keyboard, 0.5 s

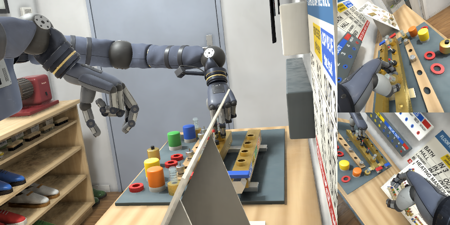R -138 184 792, 1 100 1, 100 -1 8, 40, tips 15 19 124, 24 74 125, 7 74 125, -10 40 66, -22 39 59. L 97 319 1142, 0 100 1, 2 -1 100, 23, tips 16 -27 124, 24 -65 125, 6 -67 125, -10 -43 56, -22 -41 51. Base. Camera 399, -3 21 98, 99 14 0

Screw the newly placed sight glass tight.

L> r1 s1 e1 z3 thumb 3 15 4 index 1 -8 2 middle 0 -9 2
